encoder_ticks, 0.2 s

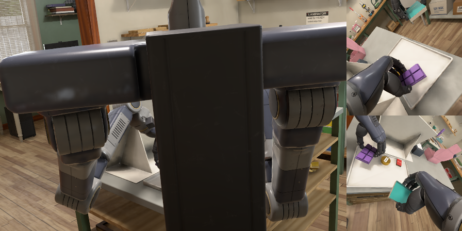R joints 3 28 -4 121 9 -112 -4, 451 -168 993, 0 0 -100, 98 21 0, 53, tips 15 12 124, 21 80 125, 4 81 125, -12 81 122, -28 77 109. L joints 16 44 -38 83 50 -89 -34, 525 45 928, -1 3 -100, -40 92 3, 40, tips 15 -18 125, 21 -74 126, 4 -72 125, -13 -73 121, -27 -69 109. Torso joints 589. Base. Camera -566 60 1385, 96 -4 -27, -7 -99 -9
2083,2362,1999,3427,2152,776,1998,53,15,12,124,21,80,125,4,81,125,-12,81,122,-28,77,109,2230,2554,1619,2995,2620,1037,1659,40,15,-18,125,21,-74,126,4,-72,125,-13,-73,121,-27,-69,109,589,0,0,2048

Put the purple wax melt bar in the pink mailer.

2084,2361,2000,3430,2153,774,1997,38,15,30,121,21,71,124,5,75,124,-12,78,122,-28,77,109,2261,2537,1634,3106,2570,987,1794,26,15,-27,123,20,-68,125,4,-70,125,-13,-70,121,-27,-69,109,589,0,0,2048
